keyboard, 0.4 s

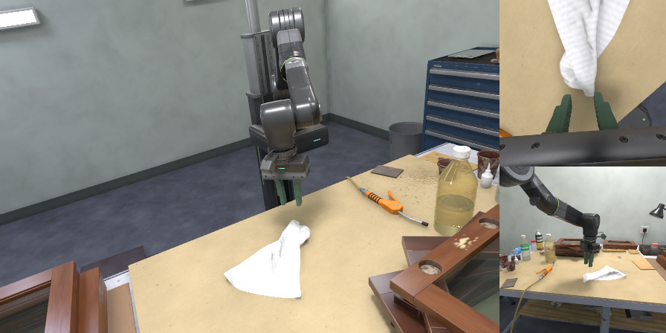R 38 453 731, 5 100 2, -92 4 38, 31. Camera 1356, -7 42 90, 99 15 0

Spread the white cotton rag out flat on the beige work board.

> d15 f28 w16 k2 q26 j2
